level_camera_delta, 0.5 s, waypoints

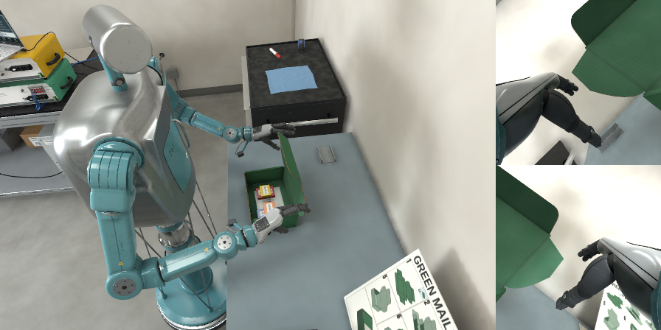R 66 803 561, 78 54 31, 53 -84 14, 96, tips 15 -9 124, 21 104 125, 4 103 126. L 71 854 991, 85 52 -6, -51 85 15, 96, tips 15 12 123, 21 -106 124, 4 -106 126. Base. Camera 988, -7 70 71, 100 9 0

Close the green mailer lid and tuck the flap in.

R533551505485507492500t500497500i500502499m500503500 L500500500t500499500i500501500m500501500 B500500500
